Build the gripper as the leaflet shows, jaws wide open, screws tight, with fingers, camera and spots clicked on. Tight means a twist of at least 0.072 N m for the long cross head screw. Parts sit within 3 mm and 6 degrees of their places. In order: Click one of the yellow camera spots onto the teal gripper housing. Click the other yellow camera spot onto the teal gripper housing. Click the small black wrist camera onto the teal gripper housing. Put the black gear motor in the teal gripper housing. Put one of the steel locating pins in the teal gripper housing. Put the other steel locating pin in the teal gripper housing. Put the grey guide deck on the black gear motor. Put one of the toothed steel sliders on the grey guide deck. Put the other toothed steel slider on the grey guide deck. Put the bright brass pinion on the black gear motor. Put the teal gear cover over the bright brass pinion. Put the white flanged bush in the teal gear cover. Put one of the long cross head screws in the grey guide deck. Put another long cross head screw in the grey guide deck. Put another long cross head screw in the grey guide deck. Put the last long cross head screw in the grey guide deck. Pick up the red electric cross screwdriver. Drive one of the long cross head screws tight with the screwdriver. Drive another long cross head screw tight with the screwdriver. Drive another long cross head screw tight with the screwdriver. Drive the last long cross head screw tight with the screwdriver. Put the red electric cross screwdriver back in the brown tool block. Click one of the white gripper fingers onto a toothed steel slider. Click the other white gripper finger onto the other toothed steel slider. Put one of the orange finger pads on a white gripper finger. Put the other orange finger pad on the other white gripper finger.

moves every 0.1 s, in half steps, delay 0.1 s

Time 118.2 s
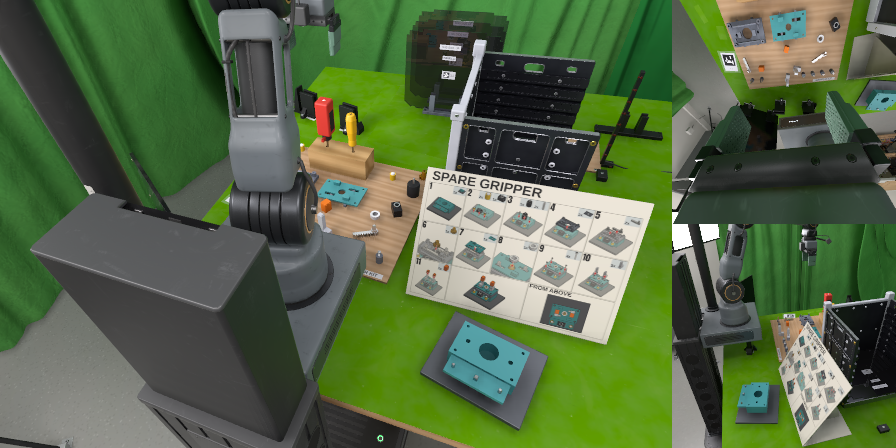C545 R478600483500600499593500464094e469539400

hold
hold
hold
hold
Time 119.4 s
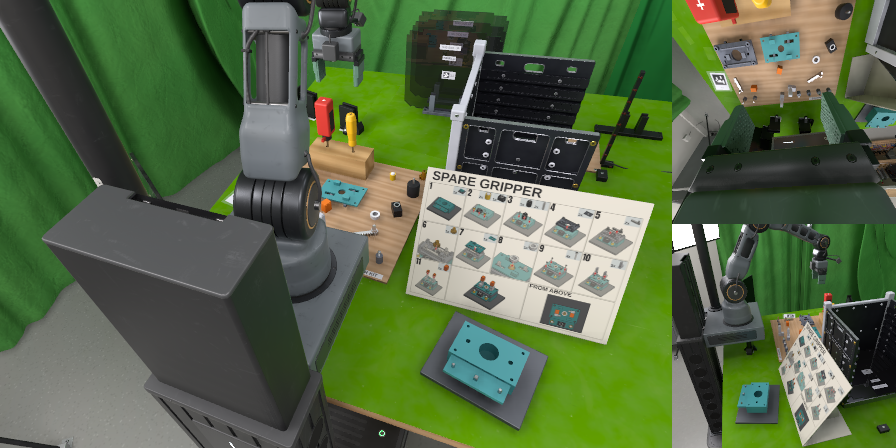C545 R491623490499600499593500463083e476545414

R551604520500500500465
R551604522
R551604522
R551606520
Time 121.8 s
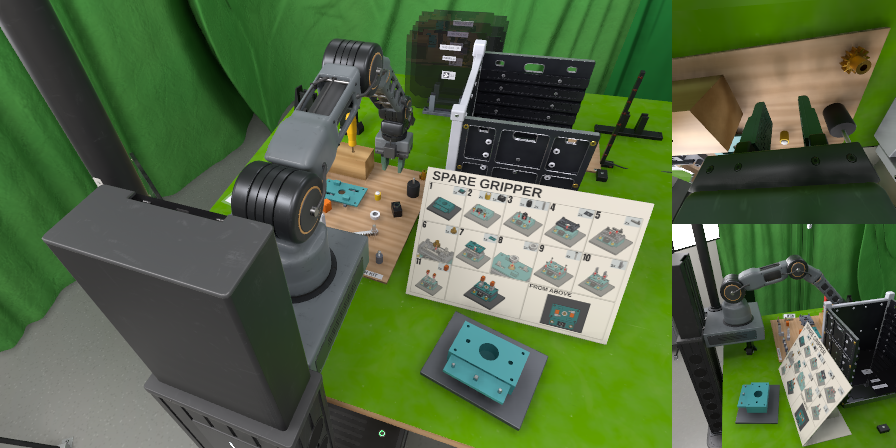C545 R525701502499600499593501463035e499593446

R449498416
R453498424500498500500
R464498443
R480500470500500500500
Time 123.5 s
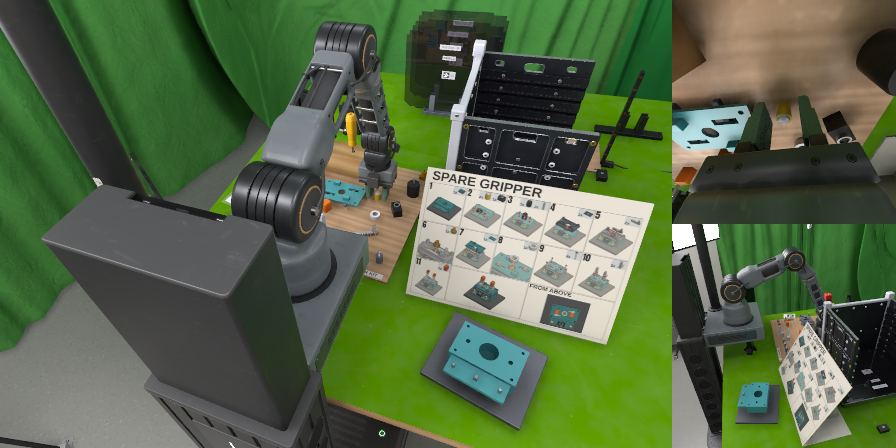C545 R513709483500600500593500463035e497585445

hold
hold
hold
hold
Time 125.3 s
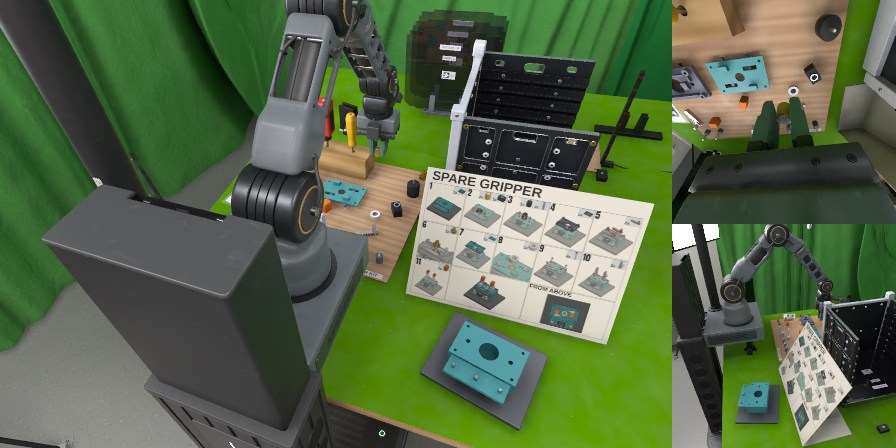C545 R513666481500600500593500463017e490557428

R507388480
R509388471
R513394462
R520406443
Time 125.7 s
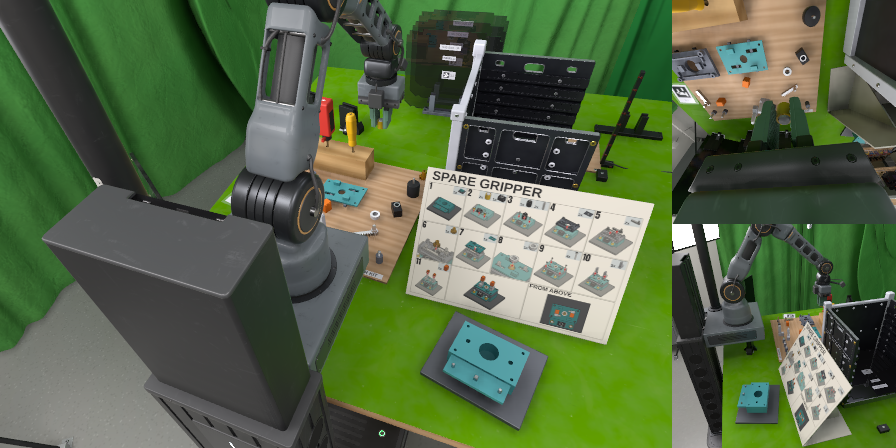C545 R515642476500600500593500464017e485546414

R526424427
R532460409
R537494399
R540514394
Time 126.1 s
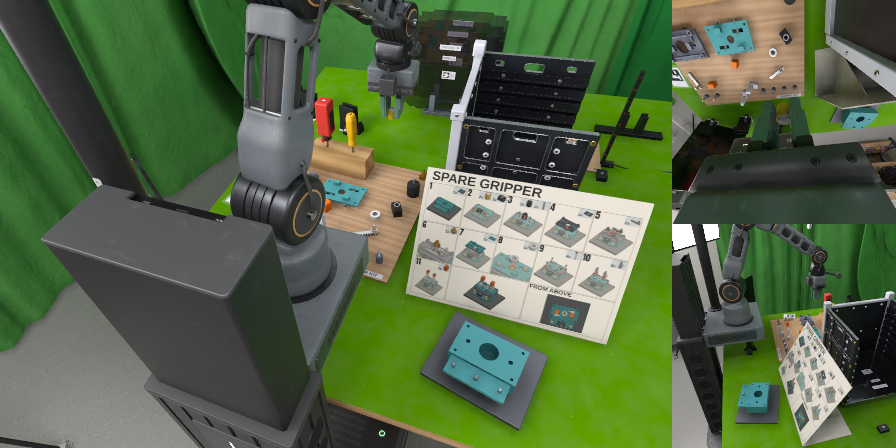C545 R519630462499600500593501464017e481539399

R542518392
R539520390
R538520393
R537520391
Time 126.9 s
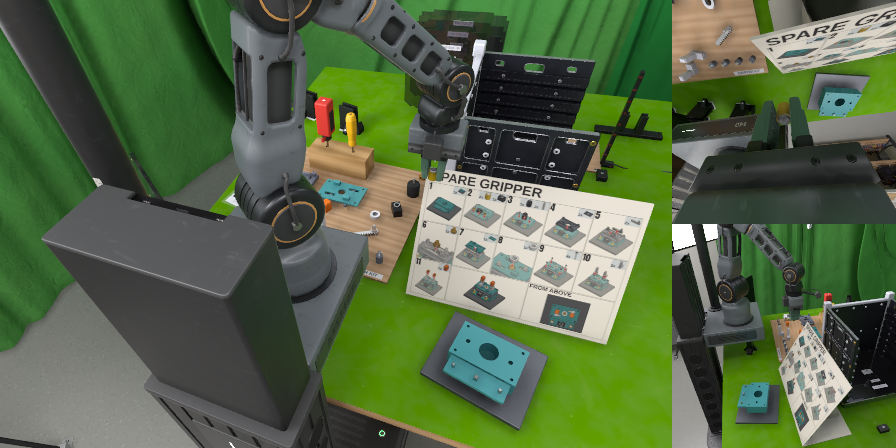C545 R535637417499600501593501463017e477536383

R524520386
R520520387
R517520386
R511522385
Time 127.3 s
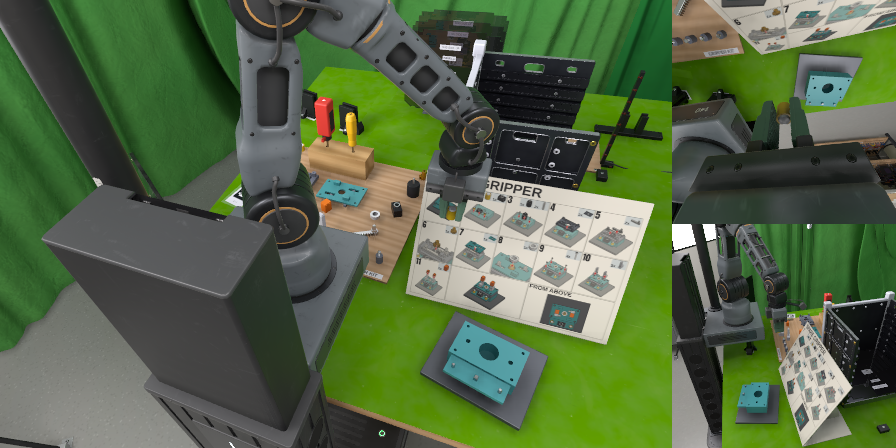C545 R541642391499600501593501463017e478536380

R507522384
R501530386
R495542394
R492564407
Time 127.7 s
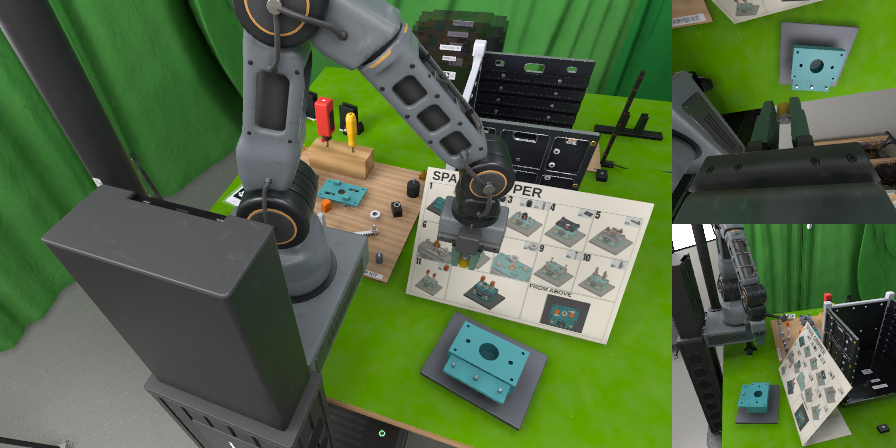C545 R541647367499600501593501463017e482536376

R492582422
R492598440
R493608456
R494612470
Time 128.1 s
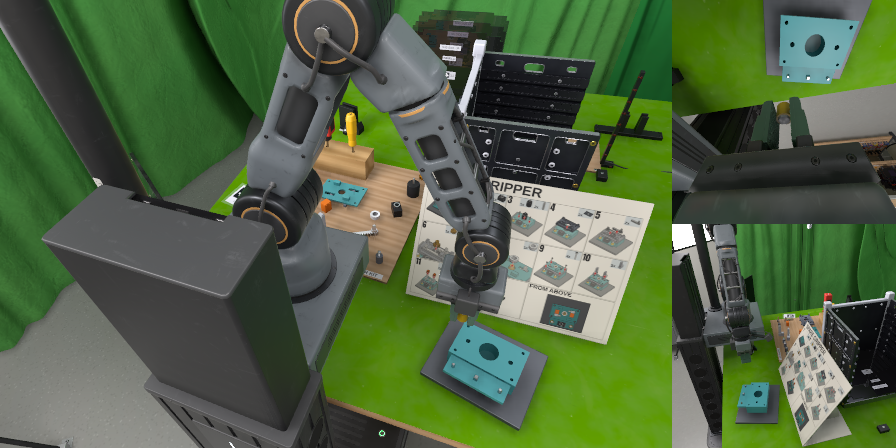C545 R540665353499600501593501463017e496541368

R497614480
R499606488
R498590494
R499558498
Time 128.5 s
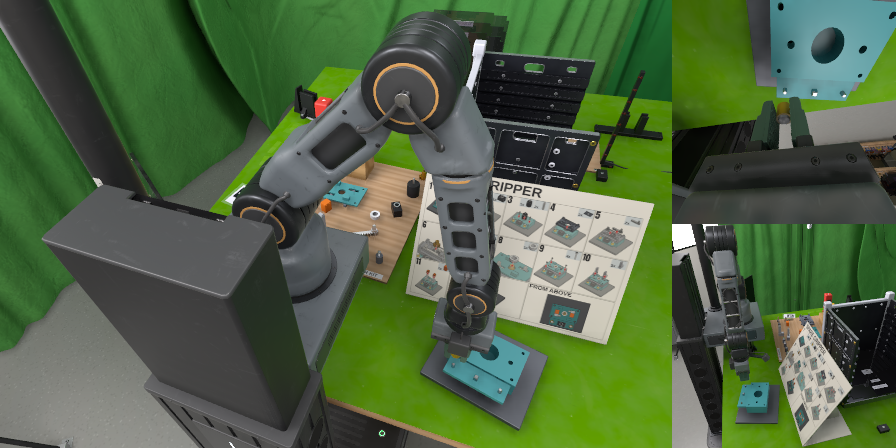C545 R539687349499600501593501463017e515554358

R500528500
R500508500
hold
hold
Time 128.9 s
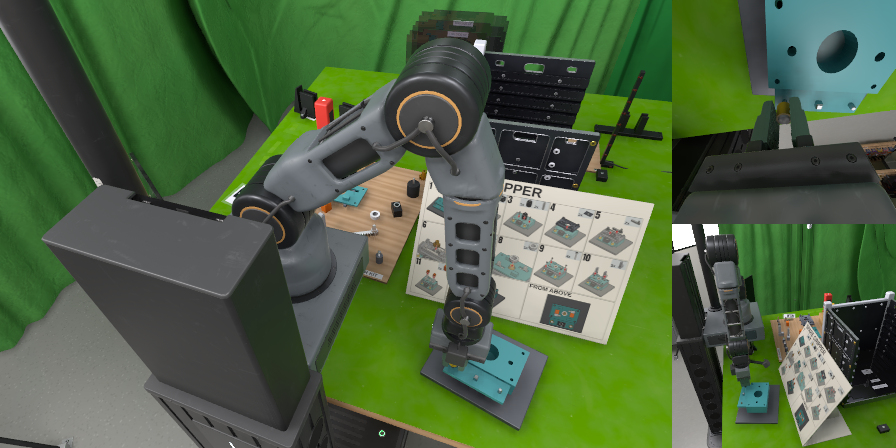C545 R539693349499600500593501463017e521560356

R500504500
R499506498
R501510498
R502512499
R500514500
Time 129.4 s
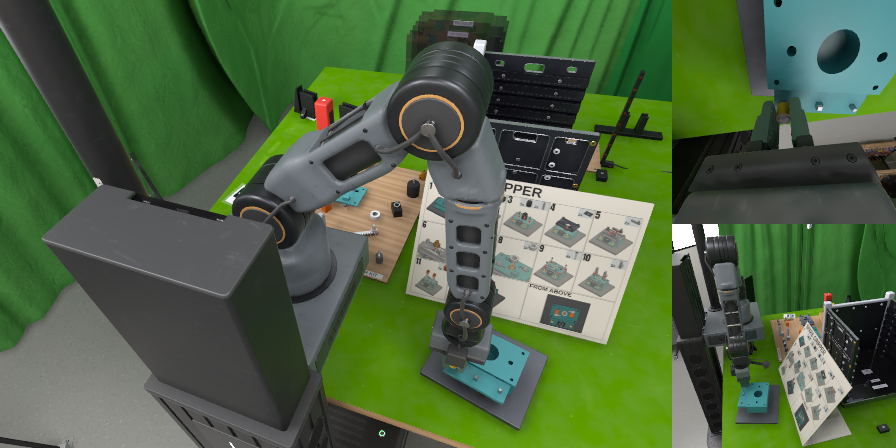C545 R539694348499600500593501463017e522561355

R500514500
R500514500
R500516500
R500516500
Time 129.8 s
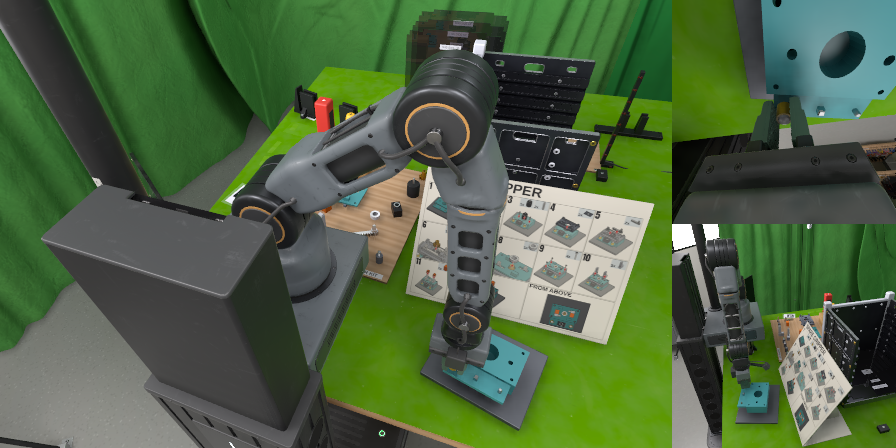C545 R539696349499600500593501463017e523563355

hold
R500506500
R500500500
R500496500
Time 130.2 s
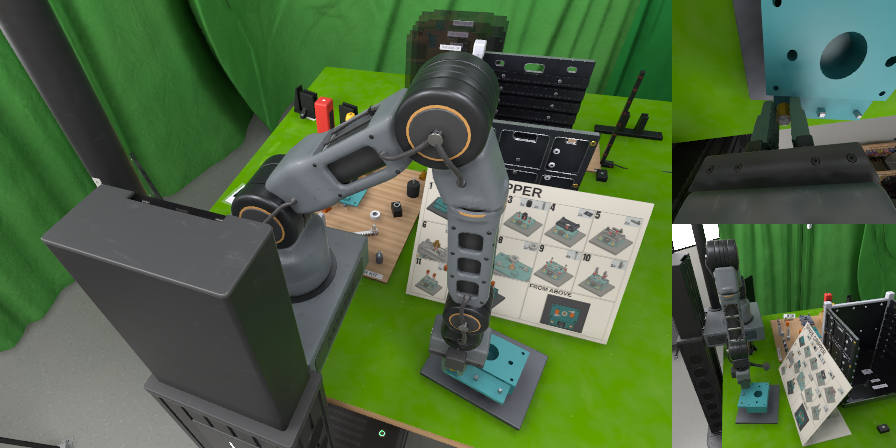C545 R539697349500600500593500464017e523564355

R500492500
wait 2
R500494500
R500496500500500500510
R500498500500500500508
hold
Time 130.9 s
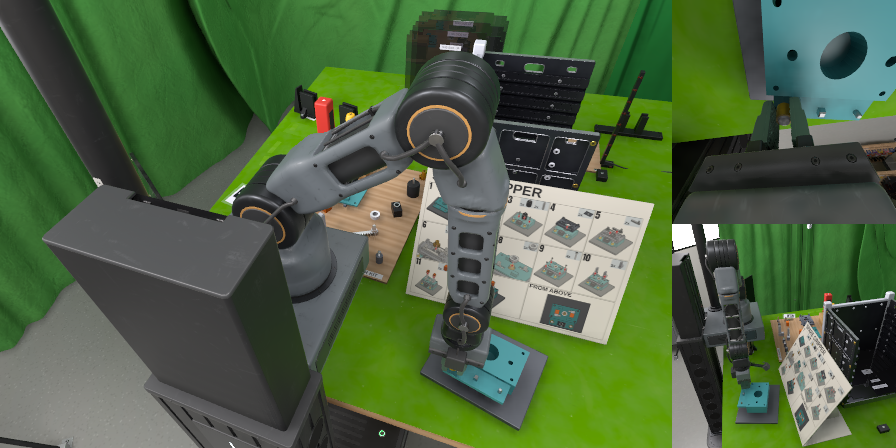C545 R539697349499600500593501464017e523564355

R500498500
R500498500
R500484500
R500466500
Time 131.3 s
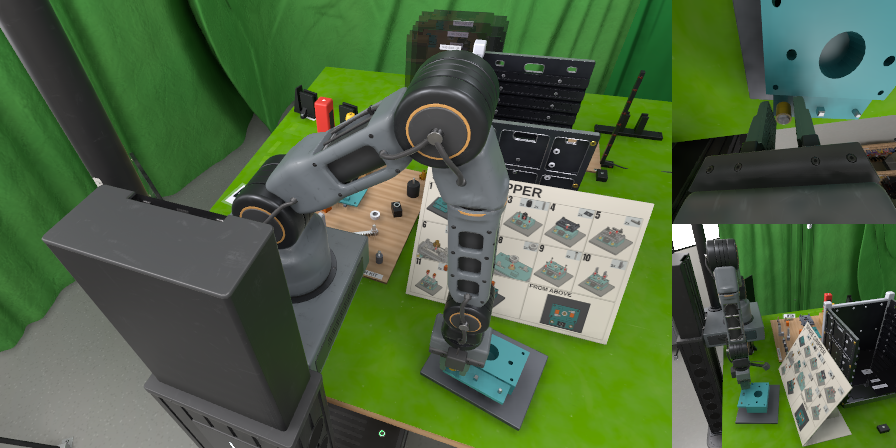C545 R539696348499600500593501464025e523563355

R499434502
R499406502500498500505
R500390506
R501386510501496502500
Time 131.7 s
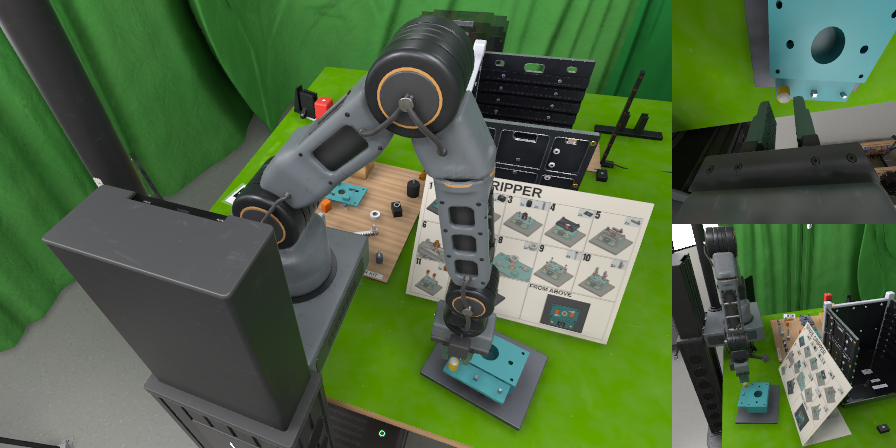C545 R539683349500600500593500464025e514553359

R500386515501494502500
R499386521498492501500
R500390531498490501500
R501396543499484502500
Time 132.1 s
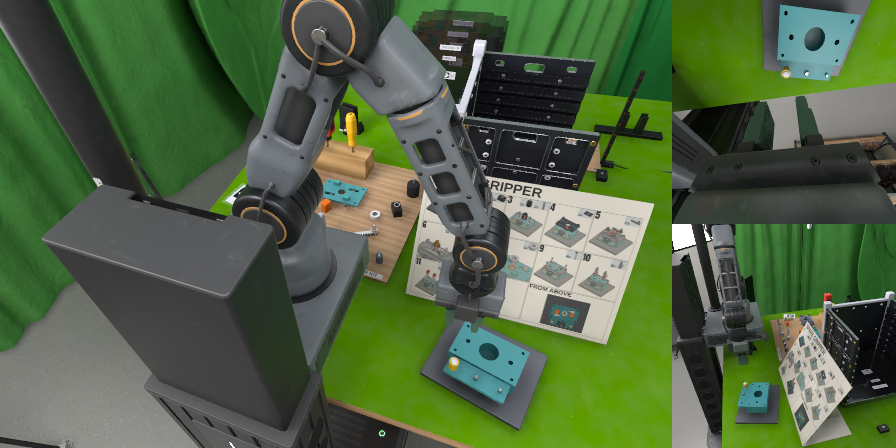C545 R539659352500600500595500468030e493540368

R500412564497476503500
R497430583494470502500
R494462601494462502500
R492490610492458502500
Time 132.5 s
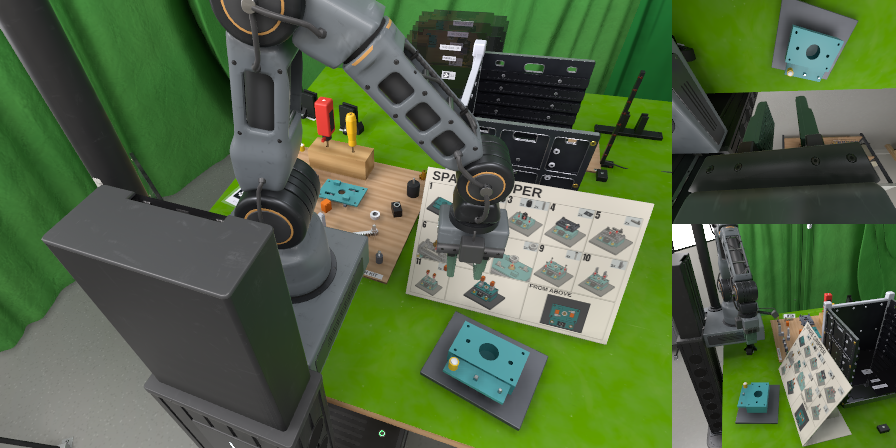C545 R539640364499600496599500483030e475535376

R489506615492456502500
R483508616494454500500
R477508616494454500500
R474508614494454500500
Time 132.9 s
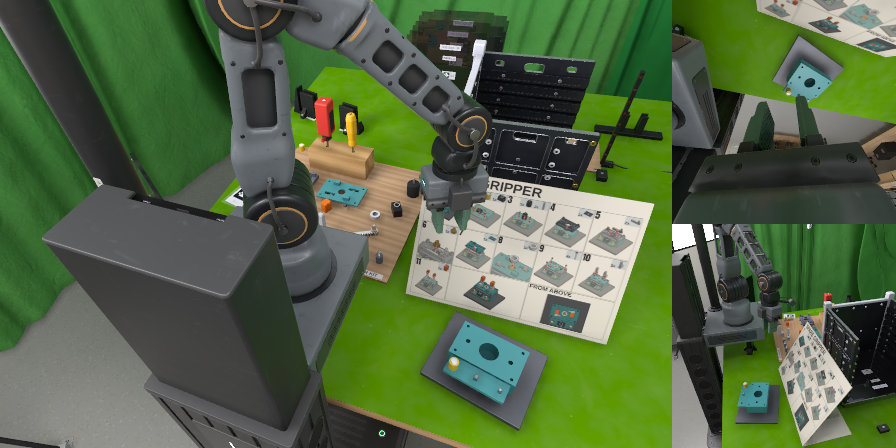C545 R537639384501600491600500510030e472535379

R472508613493454498500
R468508612493454498500
R463508611495454497500
R463508611495454497500
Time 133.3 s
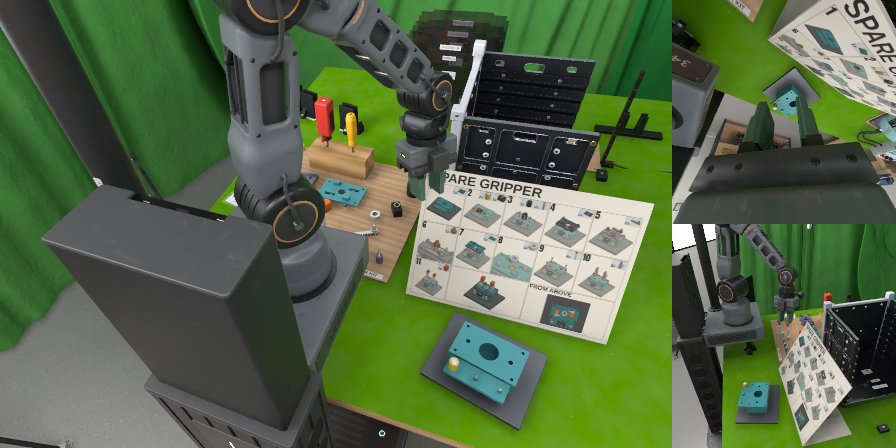C545 R530641411507599485589501546030e474535382

R461508610495452495500
R457508611495452495500
R452510608497454495500
R450510608497454495500
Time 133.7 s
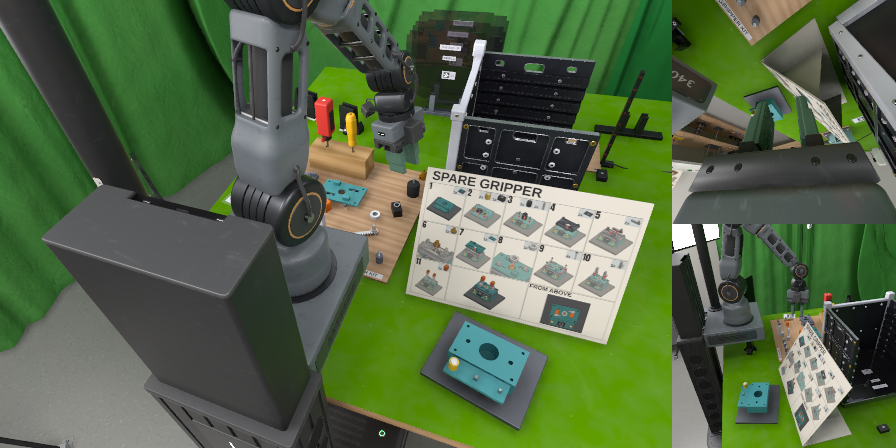C545 R523642430515598484572501570030e477537391

R450508606496452493500
R448508607496452493500
R443508606498454494500
R443508604498454494500
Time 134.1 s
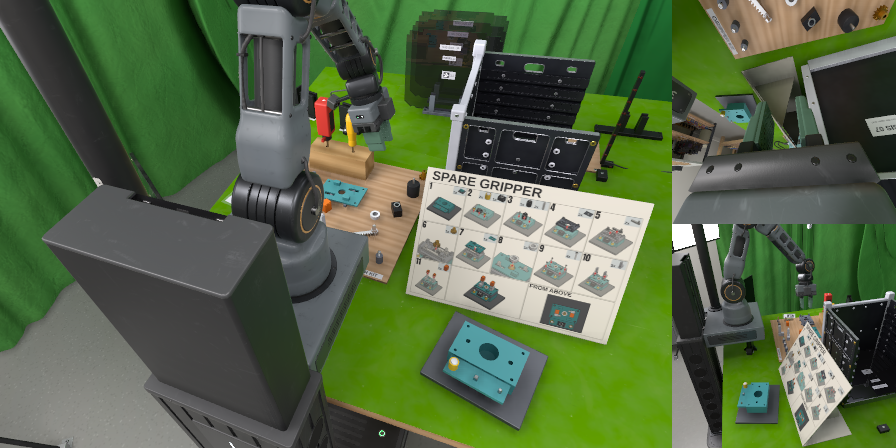C545 R511644455526596487541501591030e476539402

R443508604500454492500
R441508605500454492500
R439508605500452492500
R438508603500452492500
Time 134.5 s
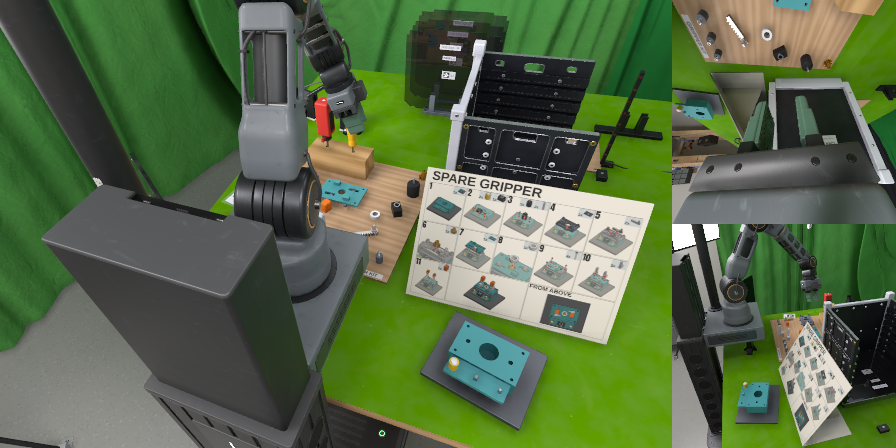C545 R499645477534594496510501600030e473544414

R438510603502454491500
R436510604504454493500
R436508604504454493500
R436508604504452493500
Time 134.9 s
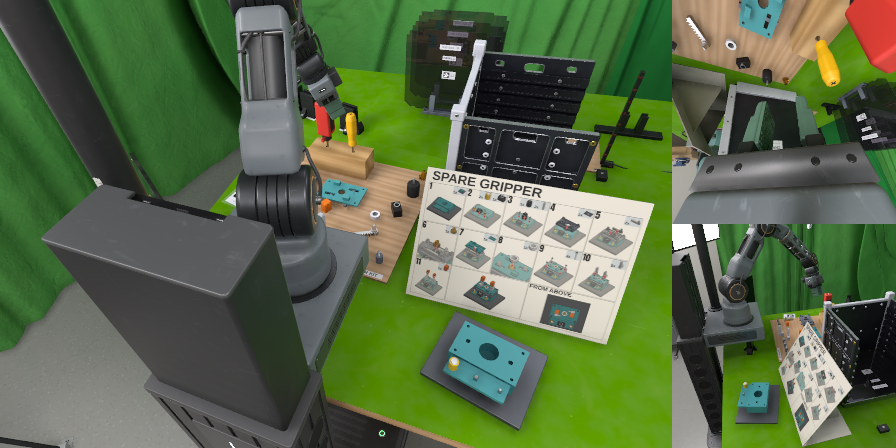C545 R487646498539592508477501597030e467551425

R436508604504452493500
R436508604504454493500
R436508604506454492500
R436514604507454494500
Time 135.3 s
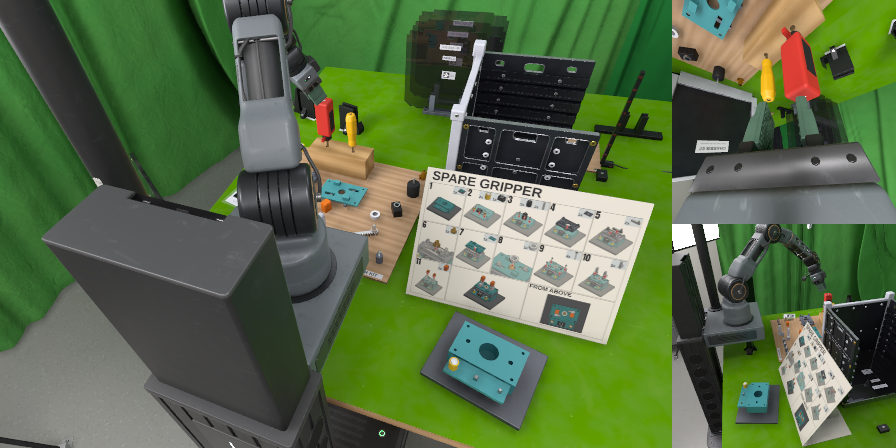C545 R474647519538589523446501584030e462560435

R441532598507456494500
R447556589507460494500
R458582569505468497500
R470600549504476499500
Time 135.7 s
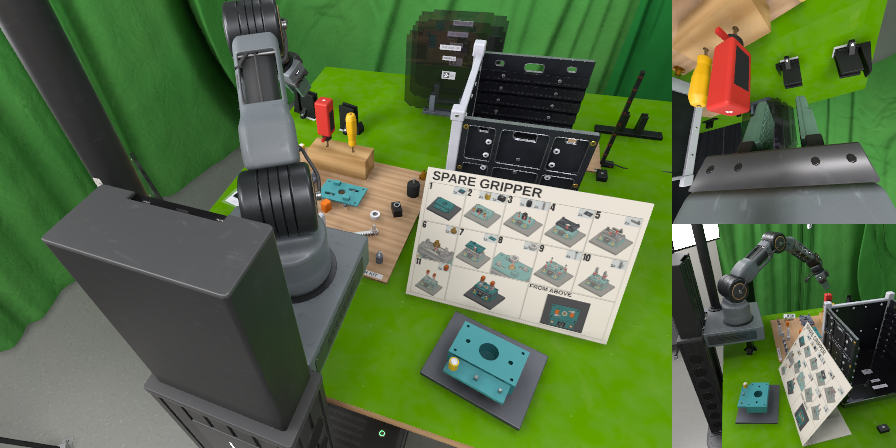C545 R461654539533587538423501564030e457574445

R480612534504484499500
R486616524504488499500
R490618517
R494618510502496499500
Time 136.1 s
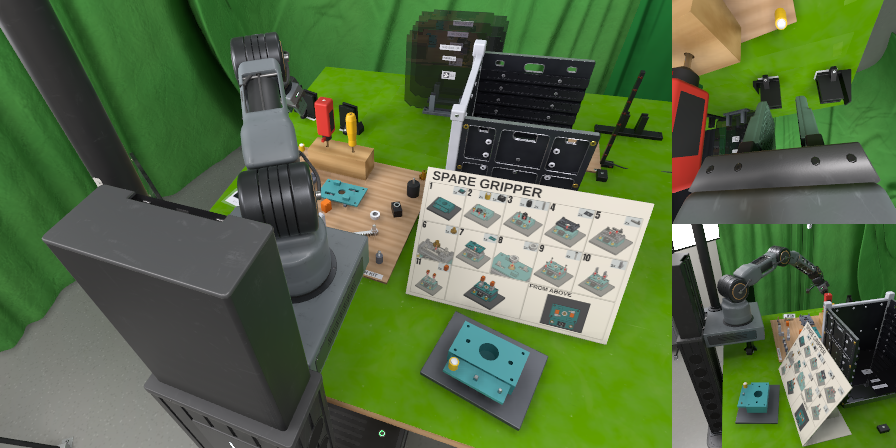C545 R456675548529586543416501554030e455592452

R497606505502496499500
R499584502
R500548500
hold
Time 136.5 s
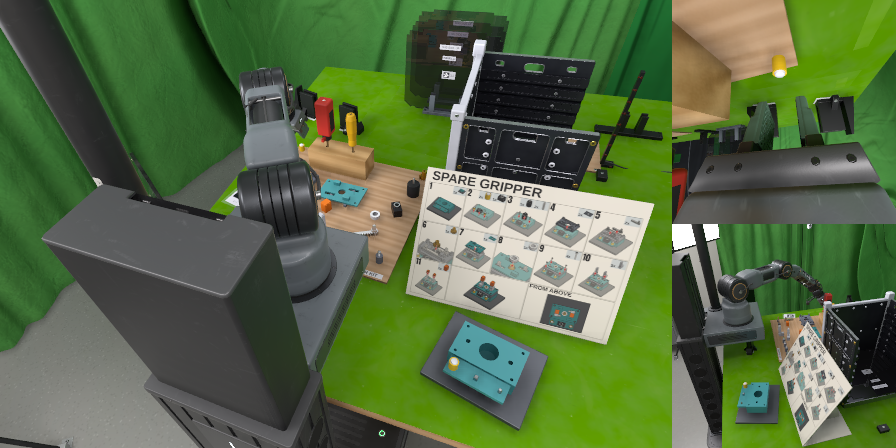C545 R456694549528585544415501552030e454610455

R500502500
hold
hold
R499514498
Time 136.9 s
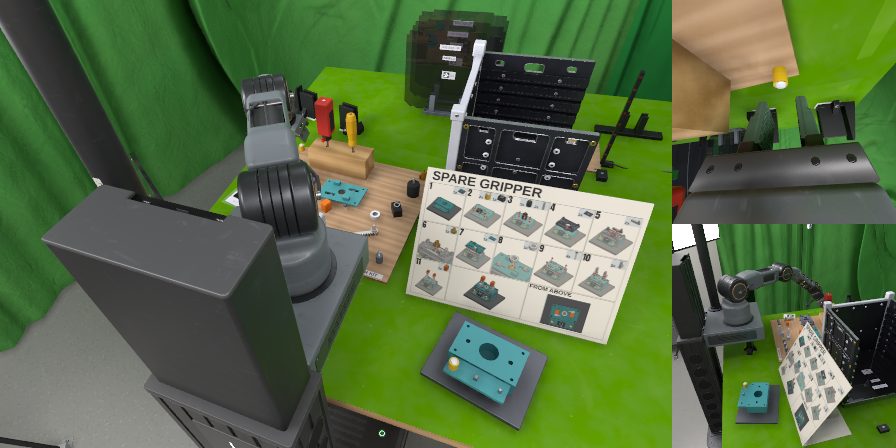C545 R456698549528585545414501552030e454612455

R499530498
R499544498
R500548500
R500532500
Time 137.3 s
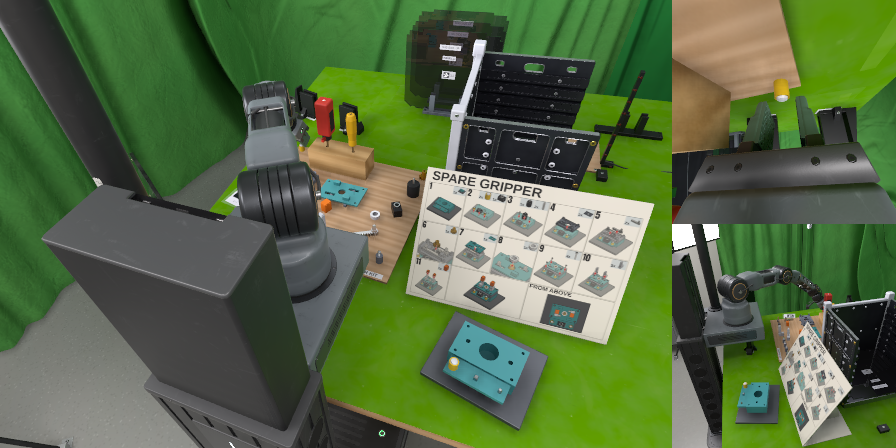C545 R455704549528585545414501552030e454617455

R500512500
hold
R500500500500500500470
hold
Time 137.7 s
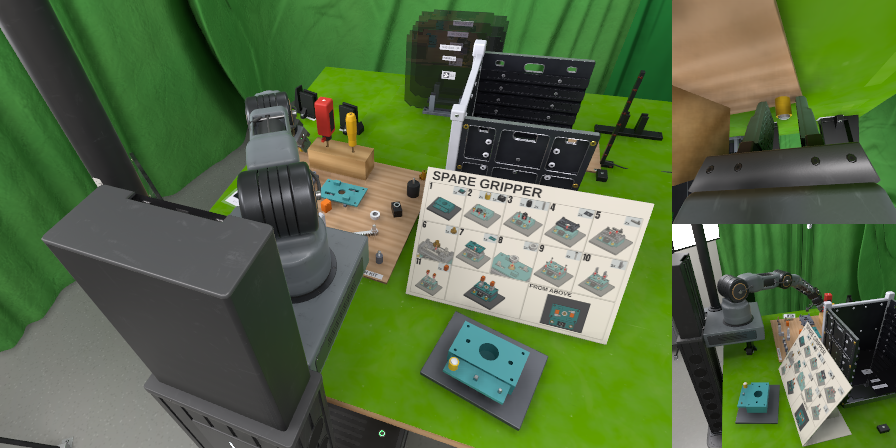C545 R455708549528585545414501552030e454622455

hold
hold
hold
hold
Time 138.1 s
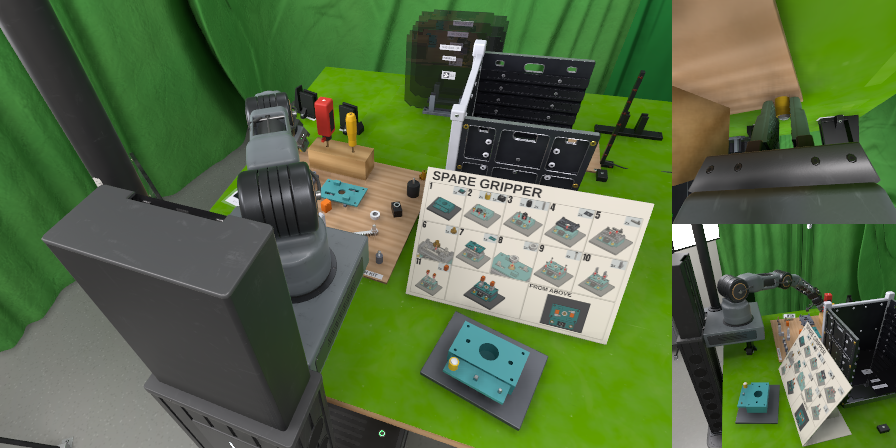C545 R455708549528585545414501552017e454622455

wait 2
R500494500
R500482500
R500452500
R501420498
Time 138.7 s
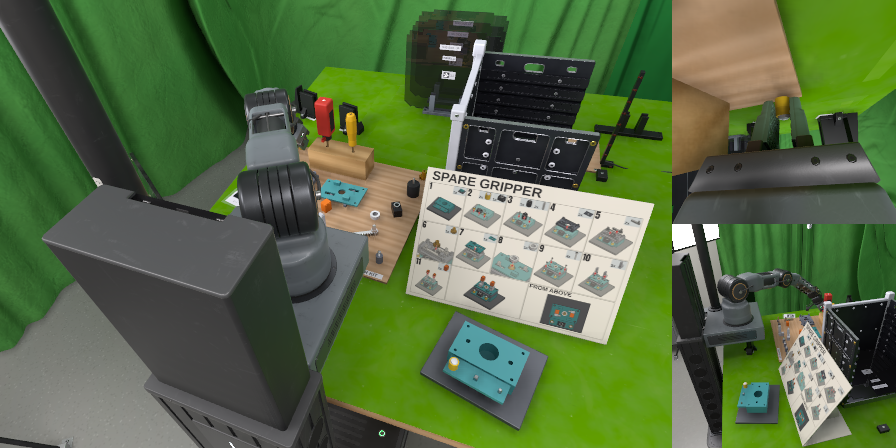C545 R455706549528585545414501552017e454620455

R503394495500502500500
R504388493
R506386492498504501500
R510384489498506501500
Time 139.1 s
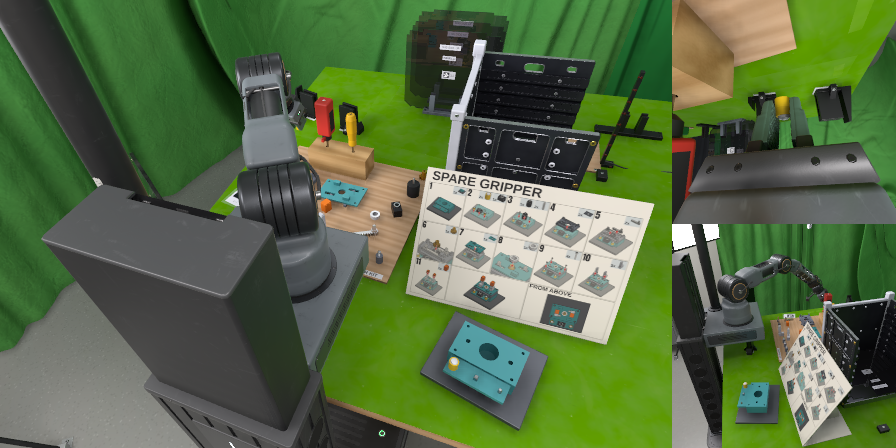C545 R456684548528585545415500553017e454601454

R512384482498508501500
R516386475498512501500
R524392467500516500500
R531402454500522500500
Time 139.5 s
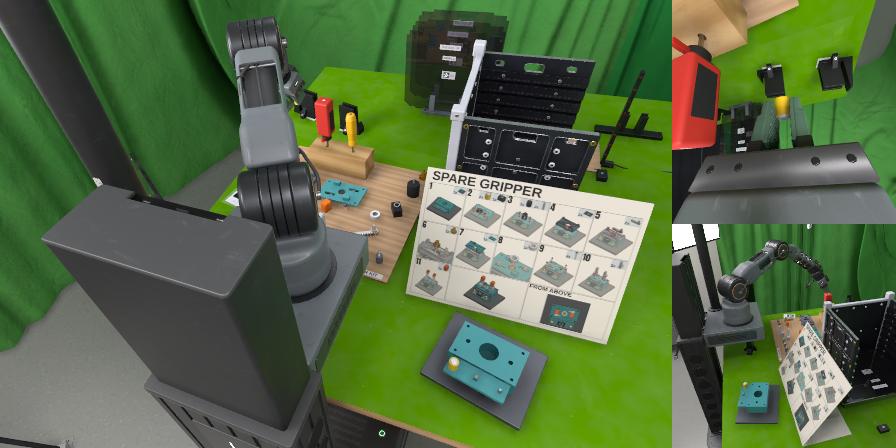C545 R459660544531585543419500558017e456582449

R544426432500530500500
R556454413498538501500
R563482403498544501500
R564496398498546499500
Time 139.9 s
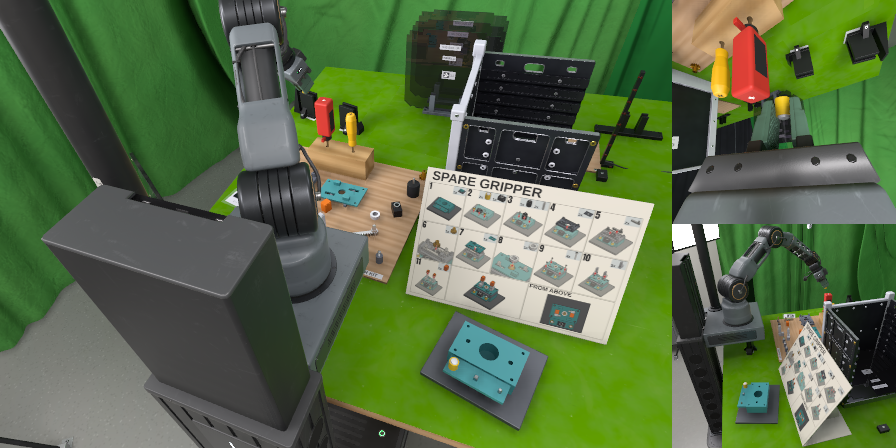C545 R468646529539585535434499575017e459565439

R561502395498548499500
R561504393498548501500
R561504393500548500500
R561504393500546500500
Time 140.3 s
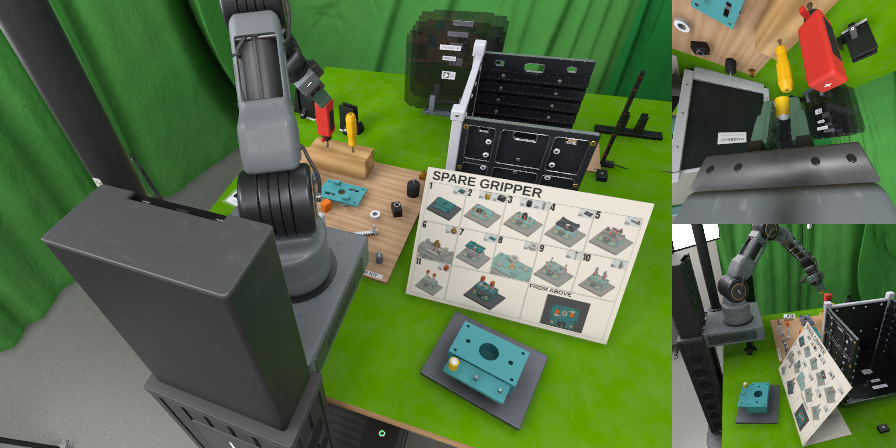C545 R481646507548585520462500593017e463555430

R558504390498548499500
R556504390498548501500
R556504390498548501500
R554504391498546501500
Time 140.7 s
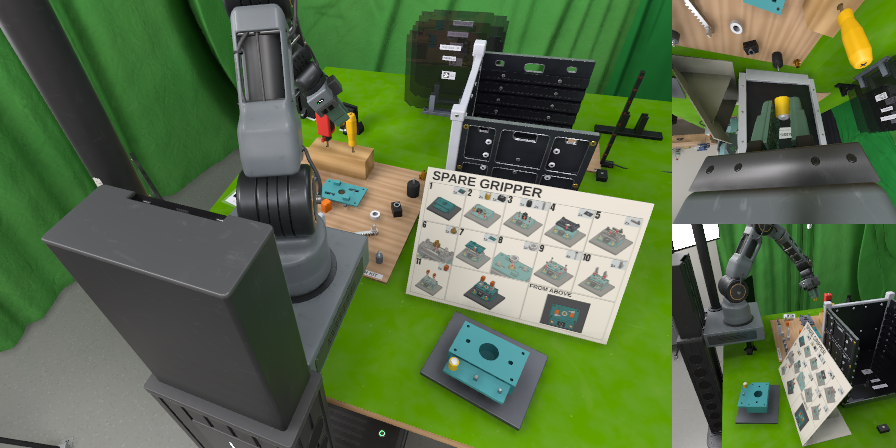C545 R493647484552585503495500600017e467548421

R551504389498548499500
R551504389498548499500
R551502389500548500500
R549502390500546500500
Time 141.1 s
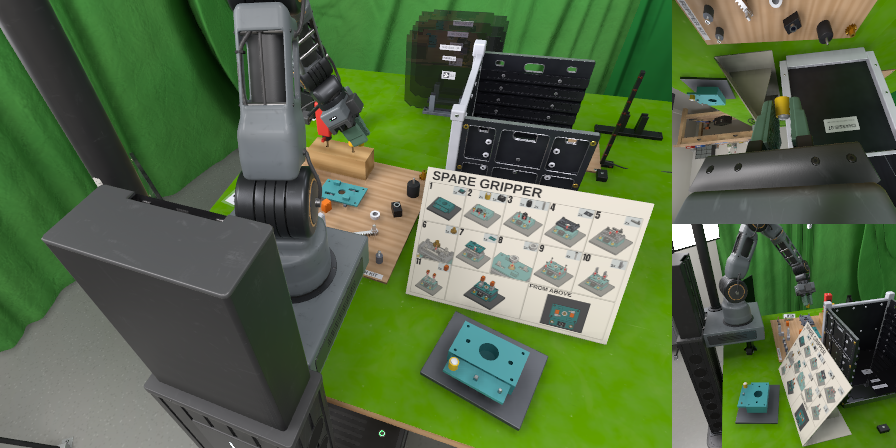C545 R504647462550585485528500596017e471543413

R549502388498546501500
R547504388498548501500
R547504388498548501500
R545502389499546498500
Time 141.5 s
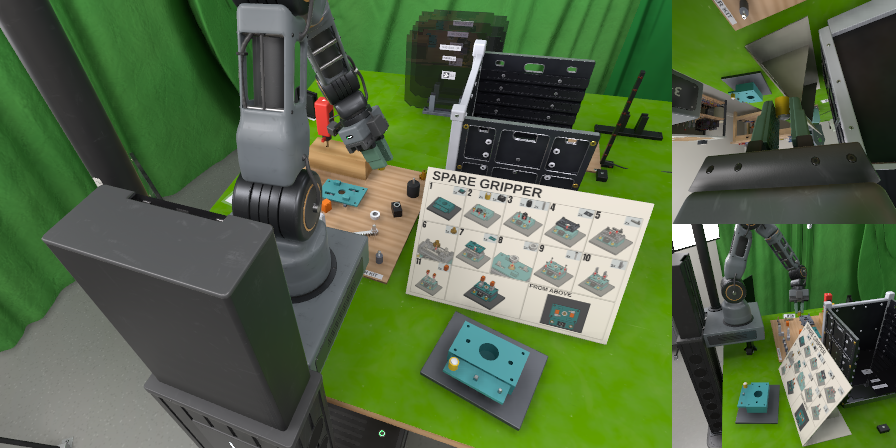C545 R514648438542585469559500581017e475540404

R545502389499546498500
R545502389498548499500
R545502389498548501500
R543502389498546501500
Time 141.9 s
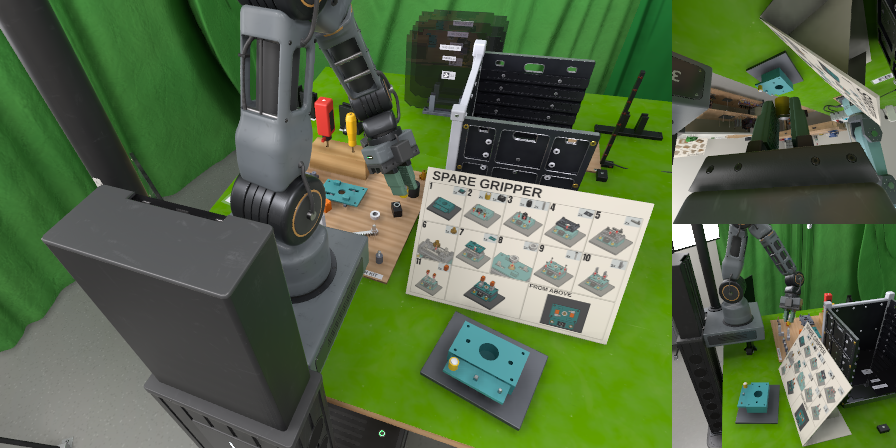C545 R524648415530585457582500557017e479538396

R543502389498546499500
R543502389498546499500
R544502391498546499500
R544502391500548500500
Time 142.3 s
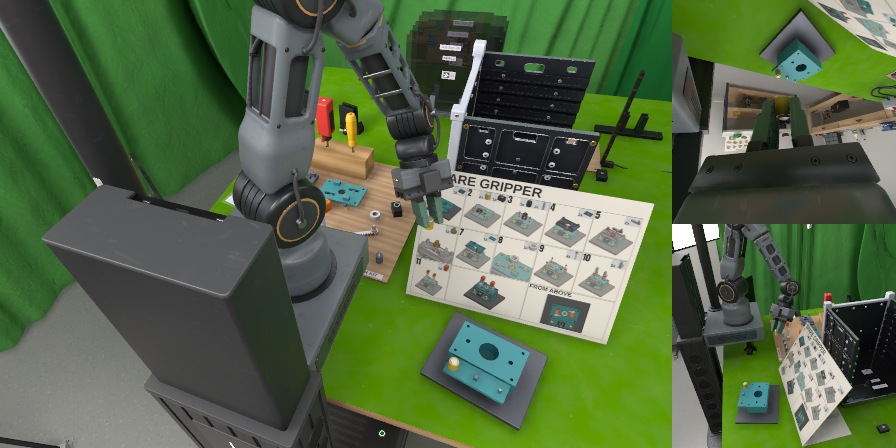C545 R532649392514585449596501527017e484538390

R544502391500548500500
R544502391498546499500
R544502391498546499500
R542502392498546501500
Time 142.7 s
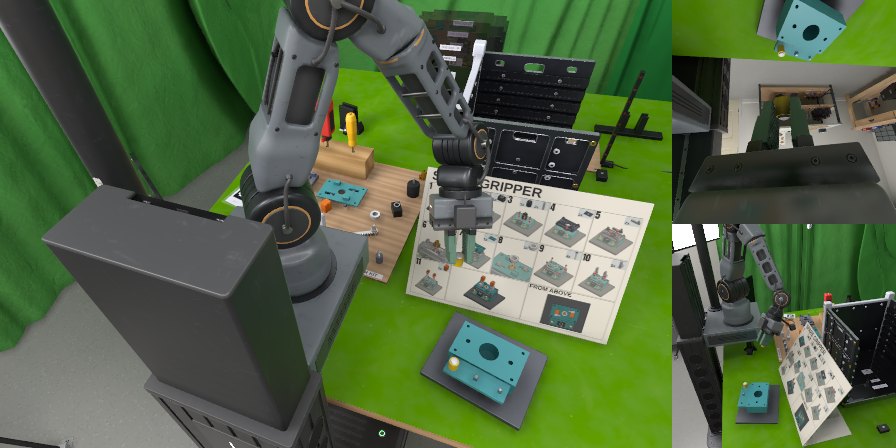C545 R541649370496585447600500494017e492539385

R544504391498546501500
R544508393498544501500
R540530402498542501500
R535556414498538499500
